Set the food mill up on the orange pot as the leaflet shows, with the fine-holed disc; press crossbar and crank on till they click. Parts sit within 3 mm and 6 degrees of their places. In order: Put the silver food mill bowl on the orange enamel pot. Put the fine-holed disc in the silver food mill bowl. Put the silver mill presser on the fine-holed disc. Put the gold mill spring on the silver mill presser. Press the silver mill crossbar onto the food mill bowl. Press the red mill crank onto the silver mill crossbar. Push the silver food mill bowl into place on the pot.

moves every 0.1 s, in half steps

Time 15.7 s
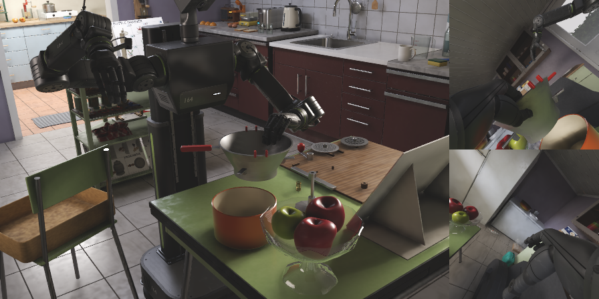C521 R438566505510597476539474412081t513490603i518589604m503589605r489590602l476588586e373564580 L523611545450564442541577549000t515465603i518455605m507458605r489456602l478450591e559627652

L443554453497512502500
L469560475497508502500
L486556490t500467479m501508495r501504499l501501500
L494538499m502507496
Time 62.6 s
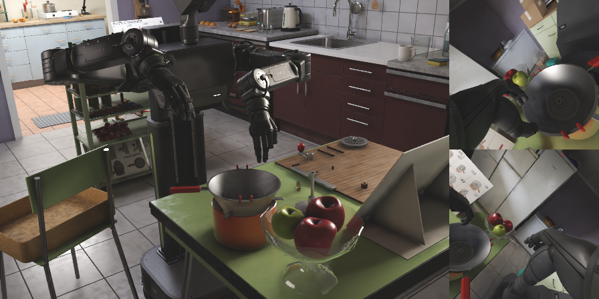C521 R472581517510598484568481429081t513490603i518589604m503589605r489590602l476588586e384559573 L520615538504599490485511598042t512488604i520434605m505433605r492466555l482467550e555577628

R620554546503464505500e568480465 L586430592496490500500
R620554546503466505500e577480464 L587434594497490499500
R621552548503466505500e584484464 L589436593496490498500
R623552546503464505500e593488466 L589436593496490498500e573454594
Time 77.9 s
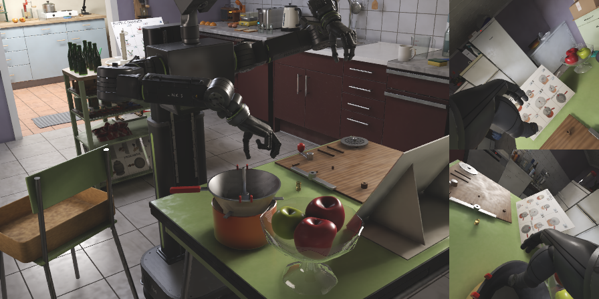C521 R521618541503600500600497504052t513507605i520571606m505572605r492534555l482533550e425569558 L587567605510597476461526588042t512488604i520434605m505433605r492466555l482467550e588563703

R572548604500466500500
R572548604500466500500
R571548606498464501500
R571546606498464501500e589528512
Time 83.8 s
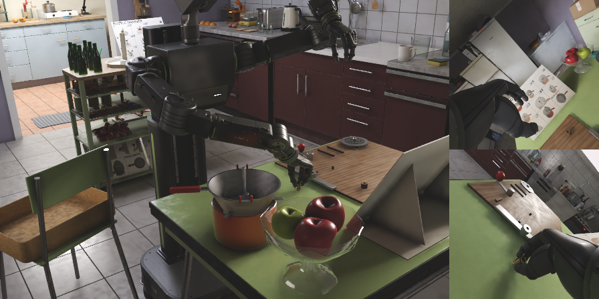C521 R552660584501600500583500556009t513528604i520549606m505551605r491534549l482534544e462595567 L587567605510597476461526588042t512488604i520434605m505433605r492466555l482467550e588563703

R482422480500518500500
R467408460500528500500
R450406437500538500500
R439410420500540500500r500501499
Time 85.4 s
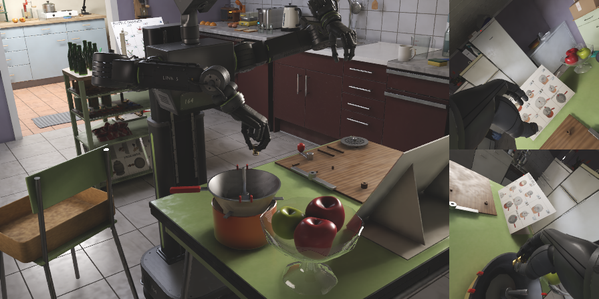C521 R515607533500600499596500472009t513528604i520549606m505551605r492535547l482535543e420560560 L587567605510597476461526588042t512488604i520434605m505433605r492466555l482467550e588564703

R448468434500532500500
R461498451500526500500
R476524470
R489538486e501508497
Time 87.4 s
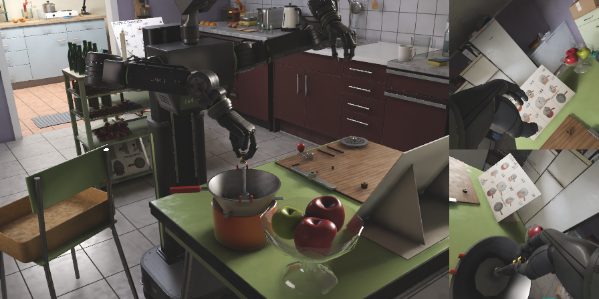C521 R508610523500600499590500456009t513528604i520549606m505551605r492535547l482535543e417560560 L587567605510597476461526588042t512488604i520434605m505433605r492466555l482467550e588563703

R498512504
R497514502
R498514501
R498512501
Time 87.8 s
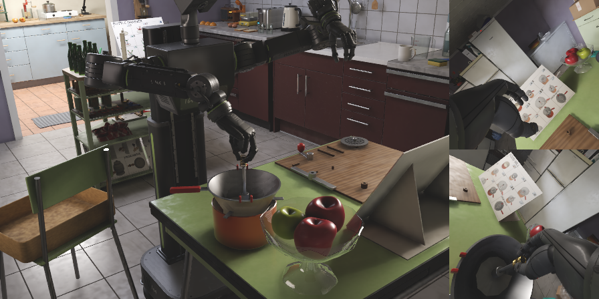C521 R507612523500600499590500456009t513528604i520549606m505551605r492535547l482535543e416561560 L587567605510597476461526588042t512488604i520434605m505433605r492466555l482467550e588563703

R498512501
R498512501
hold
R497504502
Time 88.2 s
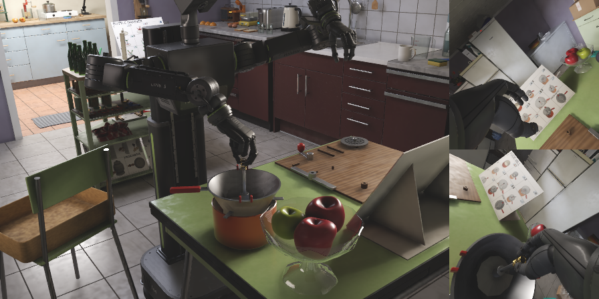C521 R507614523500600499590500456009t513528604i520549606m505551605r492535547l482535543e417562560 L587567605510597476461526588042t512488604i520434605m505433605r492466555l482467550e588563703

hold
hold
hold
R499514503
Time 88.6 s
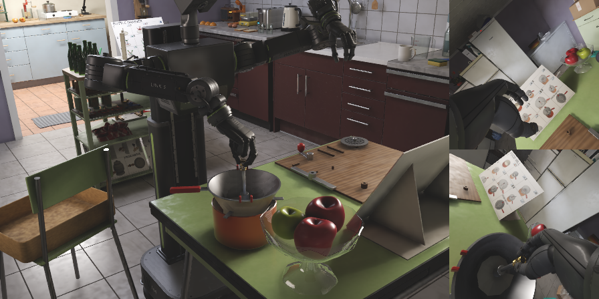C521 R507614523500600499590500456009t513528604i520549606m505551605r492535547l482535543e416562560 L587567605510597476461526588042t512488604i520434605m505433605r492466555l482467550e588563703

R499530503
R498544501
R498548501
R498548501
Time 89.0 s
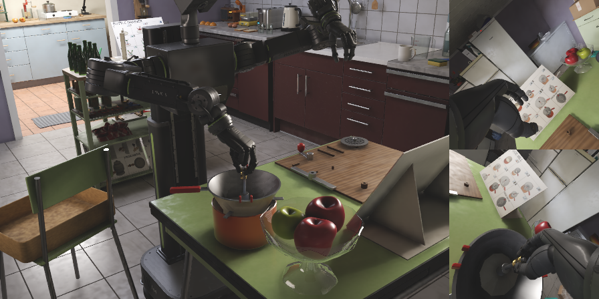C521 R507621523500600500590500456009t513528604i520549606m505551605r492535547l482535543e417564559 L587567605510597476461526588042t512488604i520434605m505433605r492466555l482467550e588563703

R498546501
R498540501
R499534503e512508497
R499528503t501508498i499494498m500496499r500501500e511504498
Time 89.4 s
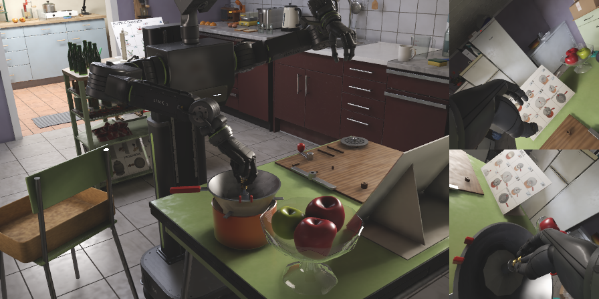C521 R507628523500600500590500456009t513528604i520549606m505551605r492535547l482535543e418567558 L587567605510597476461526588042t512488604i520434605m505433605r492466555l482467550e588563703

R499522503e511504498
R498514501e506506498
Re506504498
hold
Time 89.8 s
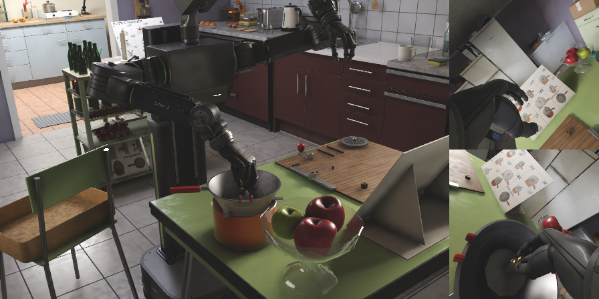C521 R508630523500600500590500456009t513528604i520549605m505551605r492536547l482535543e418568558 L587567605510597476461526588042t512488604i520434605m505433605r492466555l482467550e588564703

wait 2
Rt501504499i500497499m500498499
Rt500500499i500499500m500499500
R498496501t500499500i500501500m500501500
Rt500499500i499502500m500502500
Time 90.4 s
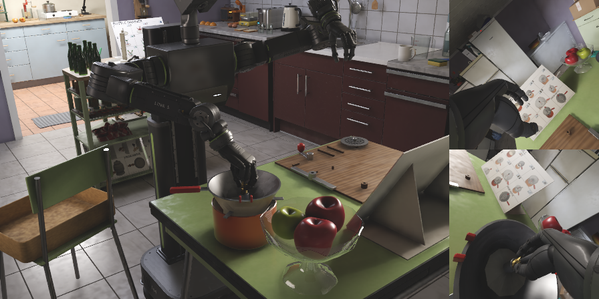C521 R508630523500600500590500456011t513526604i520549606m505551605r492536547l482535543e418568558 L587567605510597476461526588042t512488604i520434605m505433605r492466555l482467550e588563703

Rt500498500i500503500m500503500
Rt500498500i500503500m500503500
Rt500492500i500510500m500508500r500498502l500500501
Rt500488500i500514500m500513500r500498503l501498503
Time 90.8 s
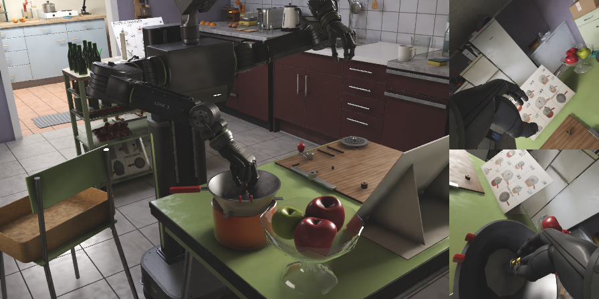C521 R508630523500600500590500456018t513523605i520554606m505555605r492536548l482535543e418567558 L587567605510597476461526588042t512488604i520434605m505433605r492466555l482467550e588563703

Rt500484500i500517500m500516500r500498506l500498504
Rt500489500m500511500l500499503
hold
Rr500500502l500500501
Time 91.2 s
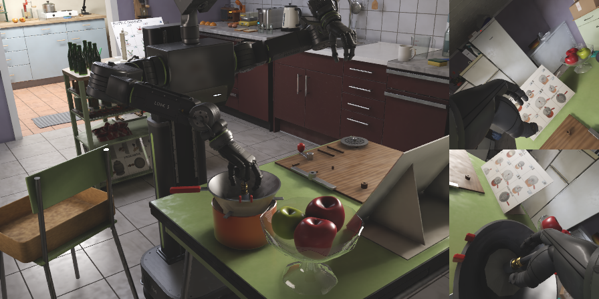C521 R508630523500600499590500456049t513509605i520570606m505570605r492534553l482533547e418567558 L587567605510597476461526588042t512488604i520434605m505433605r492466555l482467550e588563703

Rr500500502l500500501
R498484504i500499500m500499500l500500501
R498458504t500501500l501500502
R500434504
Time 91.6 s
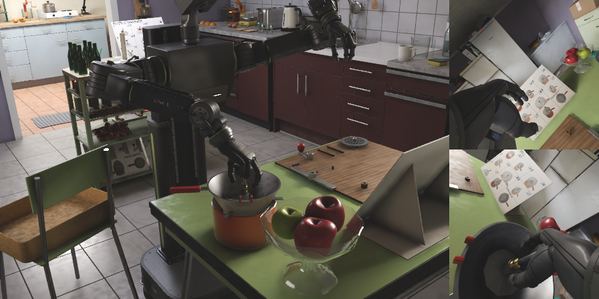C521 R507627523500600499590500456049t513509605i520570606m505570605r492534555l482533549e418567558 L587567605510597476461526588042t512488604i520434605m505433605r492466555l482467550e588563703

R504422509500496500500
R515434523500492500500
R533456548500486500500
R551484572500480500500
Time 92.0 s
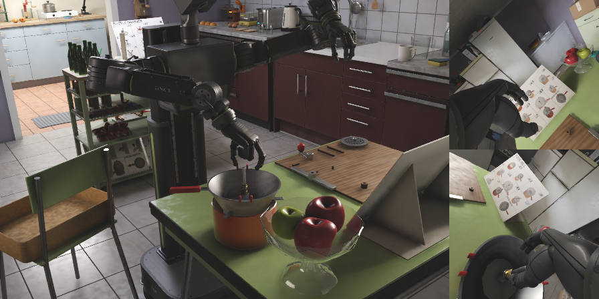C521 R511617528500600499592500461048t513509605i520569606m505570606r492534555l482533550e418563559 L587567605510597476461526588042t512488604i520434605m505433605r492466555l482467550e588563703

R569506591500474500500e551492498
R579522606500470500500e561496499
R583530613502468499500e571500499
R582534616502468499500
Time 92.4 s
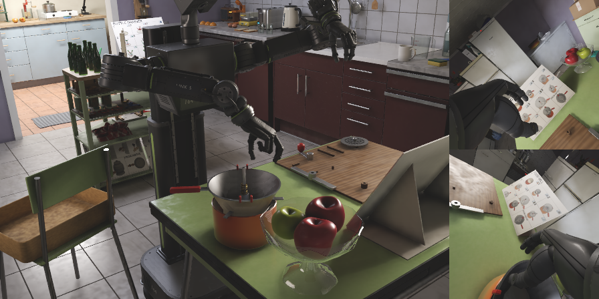C521 R524620544500600499597500477048t513509605i520569606m505570606r492534555l482533550e427562559 L587567605510597476461526588042t512488604i520434605m505433605r492466555l482467550e588564703

R582534616502468499500
R582536616502470499500
R584534615502470499500e590518511
R582534616502468499500e594520516
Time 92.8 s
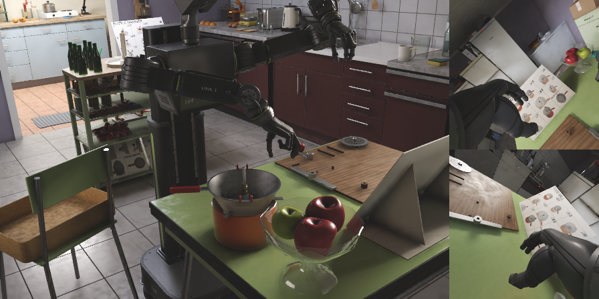C521 R538626563500600500600500494048t513509605i520569606m505570606r492534555l482533550e440564560 L587567605510597476461526588042t512488604i520434605m505433605r492466555l482467550e588564703

R582534616500468500500e598520522
R582534616502468499500e599524528
R584534615501470497500
R581536614501470497500
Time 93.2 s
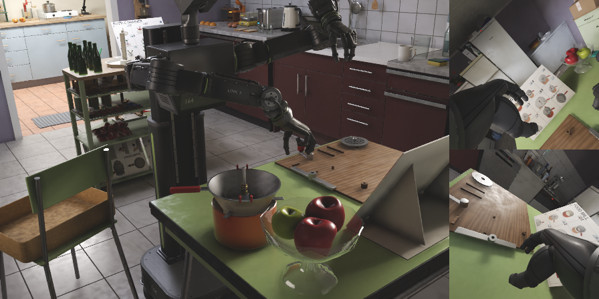C521 R552632582500600500599500512048t513509605i520569606m505570606r492534555l482533550e456567564 L587567605510597476461526588042t512488604i520434605m505433605r492466555l482467550e588564703

R580538613501470497500
R573546601502470499500
R558556582502472499500
R539564556499480498500e553556535
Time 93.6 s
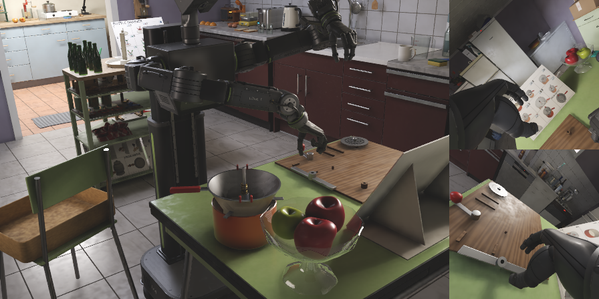C521 R564640597499600501596500529048t513509605i520569606m505570606r492534555l482533550e471576571 L587567606510597476461526588042t512488604i520434605m505433605r492466555l482467550e588563703

R520564530499488498500e532548524
R505552511e519534514
R499532503
hold
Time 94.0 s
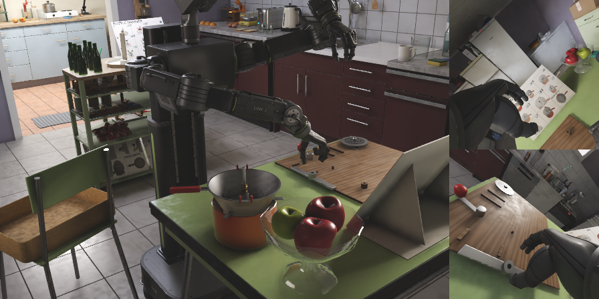C521 R566648600500600501595500532048t513509605i520569606m505570606r492534555l482533550e475582574 L587567605510597476461526588042t512488604i520434605m505433605r492466555l482467550e588563703

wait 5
R496498500
hold
hold
R497498499
hold
hold
hold
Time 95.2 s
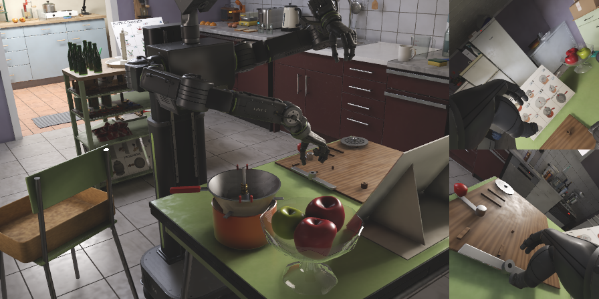C521 R566649600500600500595500532048t513509605i520569606m505570606r492534555l482533550e475582574 L587567605510597476461526588042t512488604i520434605m505433605r492466555l482467550e588563703

R496514500502500499500t500501500m500499500
R497532502t500512499i499495500m500494499r500500499l500500499
R497544502501498497500t500502500i500498500m500498500r499500500l500500501
R497546502t500510499i500494499m500494499l499500500
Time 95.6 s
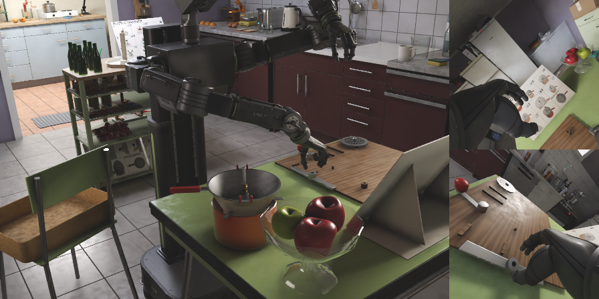C521 R566654600500600501595499532039t513515604i520567606m505566605r491534555l482533550e475585574 L587567605510597476461526588042t512488604i520434605m505433605r492466555l482467550e588563703

R497544502t500497500i501500500m500501500r500500501l500500501
R497538502t500497500i500501500
R498526501i500502500
hold
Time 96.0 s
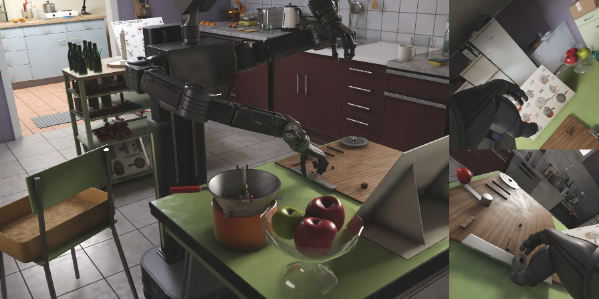C521 R566660600501600501594499533041t513513604i520566605m505567605r492534556l482533550e476590575 L587567605510597476461526588042t512488604i520434605m505433605r492466555l482467550e588563703

hold
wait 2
Rt500503500i500497500m500498500
Rt500506500i500495500m500495500
hold
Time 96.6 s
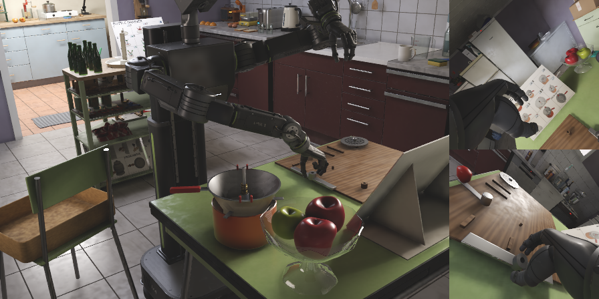C521 R566660600501600501594499533038t513514604i520564605m505565605r492534556l482533550e476590576 L587567605510597476461526588042t512488604i520434605m505433605r492466555l482467550e588563703

Rt500505500i500495500m500495500
Rt500504500i500495500m500496500
Rt500504500i500495500m500496500
Rt500504500i500495500m500496500
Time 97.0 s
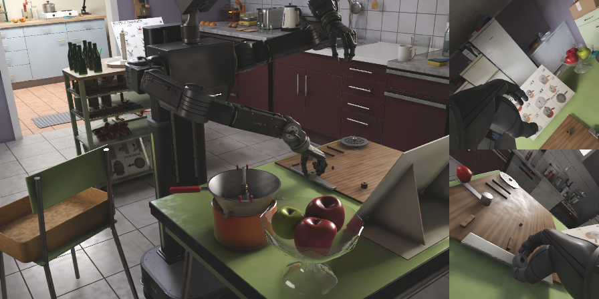C521 R566660600501600501594499533026t513520604i520558605m505559605r492534556l482533550e476590576 L587567605510597476461526588042t512488604i520434605m505433605r492466555l482467550e588563703

Rt500504500i500495500m500496500
Rt500504500i500495500m500496500
Rt500499500i499500500m500496500
Rt500501500i500499500m500499500
